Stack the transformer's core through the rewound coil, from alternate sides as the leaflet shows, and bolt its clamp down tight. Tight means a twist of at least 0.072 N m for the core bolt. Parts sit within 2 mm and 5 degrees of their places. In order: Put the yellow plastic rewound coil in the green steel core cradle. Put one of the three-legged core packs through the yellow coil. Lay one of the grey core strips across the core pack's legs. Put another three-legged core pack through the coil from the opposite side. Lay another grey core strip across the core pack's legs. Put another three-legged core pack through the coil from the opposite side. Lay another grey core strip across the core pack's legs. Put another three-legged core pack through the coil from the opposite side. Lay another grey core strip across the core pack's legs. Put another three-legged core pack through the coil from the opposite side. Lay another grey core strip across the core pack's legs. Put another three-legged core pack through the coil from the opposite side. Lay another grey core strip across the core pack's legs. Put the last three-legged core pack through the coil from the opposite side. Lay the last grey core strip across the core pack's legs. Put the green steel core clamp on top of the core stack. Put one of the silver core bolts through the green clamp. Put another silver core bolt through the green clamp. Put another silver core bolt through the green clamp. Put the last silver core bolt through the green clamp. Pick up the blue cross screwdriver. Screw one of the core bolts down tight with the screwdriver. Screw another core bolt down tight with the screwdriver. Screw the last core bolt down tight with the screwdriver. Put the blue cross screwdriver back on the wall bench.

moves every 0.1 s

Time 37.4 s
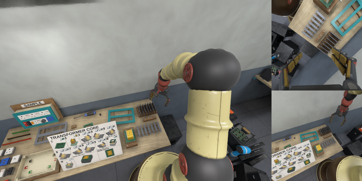C549 R545681380500600500418500557112e544542300

R500519499e500523503
R500519499e500523503
R501519499e500523503
R501520499e500523503
R501518499e500522502
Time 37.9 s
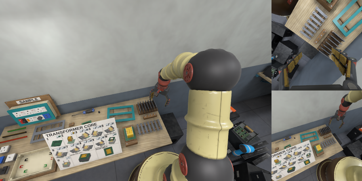C549 R545680380500600501418500557112e544541300

R500513499e500519500
R500505499e500512500
hold
hold
hold
